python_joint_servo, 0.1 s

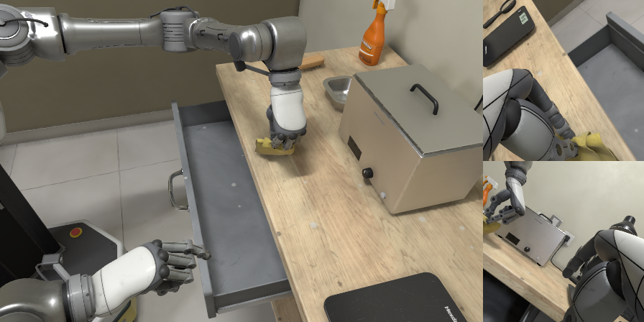R joints 73 46 -71 92 -128 8 -147, 690 67 958, 38 55 -74, 43 61 67, 43, tips 12 10 134, 16 91 136, 7 48 80, -11 43 71. L joints 52 65 -31 91 85 -86 -13, 674 416 947, -17 16 -97, -71 67 23, 0, tips 16 -33 134, 19 -48 133, 7 -48 68, -11 -45 61. Torso joints 636. Camera 906 -112 1494, -36 59 -72, 85 52 0
right.servo_j([1.282, 0.810, -1.243, 1.600, -2.226, 0.137, -2.569])
right.gripper.move(0.043)
right.move_thumb(0.012, 0.010, 0.134)
right.move_index(0.016, 0.091, 0.136)
right.move_middle(0.007, 0.048, 0.080)
right.move_ring(-0.011, 0.043, 0.071)
left.servo_j([0.914, 1.135, -0.537, 1.580, 1.482, -1.504, -0.227])
left.gripper.move(0.000)
left.move_thumb(0.016, -0.033, 0.134)
left.move_index(0.019, -0.048, 0.133)
left.move_middle(0.007, -0.048, 0.068)
left.move_ring(-0.011, -0.045, 0.061)
torso.move(0.636)

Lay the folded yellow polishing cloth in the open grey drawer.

right.servo_j([1.281, 0.809, -1.243, 1.600, -2.227, 0.138, -2.569])
right.move_thumb(0.013, 0.010, 0.134)
right.move_index(0.017, 0.091, 0.136)
right.move_middle(0.007, 0.047, 0.080)
right.move_ring(-0.011, 0.044, 0.071)
left.servo_j([1.031, 1.127, -0.600, 1.564, 1.497, -1.677, -0.190])
left.move_thumb(0.022, -0.076, 0.114)
left.move_index(0.026, -0.015, 0.110)
left.move_middle(0.007, -0.049, 0.068)
left.move_ring(-0.011, -0.046, 0.061)
